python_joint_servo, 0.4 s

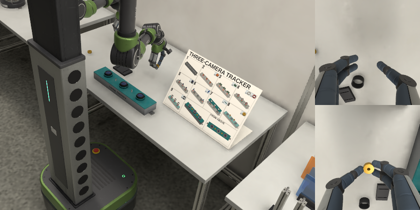R joints -28 -11 98 -17 -50 -153, 427 -70 102, 0 0 -100, -99 -13 0, 17, tips 0 -17 145, 12 18 146, -12 16 147. L joints 18 1 86 29 -57 131, 517 315 101, 0 0 -100, 93 -36 0, 43, tips 0 31 145, 12 -30 146, -12 -30 147. Torso joints 816. Base. Camera -742 -1144 1123, 58 52 -63, 71 -70 8
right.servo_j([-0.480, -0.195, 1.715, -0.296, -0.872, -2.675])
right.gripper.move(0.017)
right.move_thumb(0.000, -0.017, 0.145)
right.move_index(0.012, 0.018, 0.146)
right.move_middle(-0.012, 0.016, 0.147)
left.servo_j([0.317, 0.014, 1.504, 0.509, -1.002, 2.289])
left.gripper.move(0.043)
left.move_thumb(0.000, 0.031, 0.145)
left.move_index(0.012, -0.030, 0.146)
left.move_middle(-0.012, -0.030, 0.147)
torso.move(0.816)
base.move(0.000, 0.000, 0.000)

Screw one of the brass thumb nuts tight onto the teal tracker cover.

right.servo_j([-0.476, -0.187, 1.704, -0.292, -0.870, -2.680])
right.gripper.move(0.002)
right.move_thumb(0.000, -0.009, 0.143)
right.move_index(0.012, 0.010, 0.144)
right.move_middle(-0.012, 0.008, 0.144)
left.servo_j([0.315, 0.022, 1.490, 0.509, -0.998, 2.289])
left.move_middle(-0.012, -0.030, 0.146)
base.move(-0.108, -0.002, 0.002)
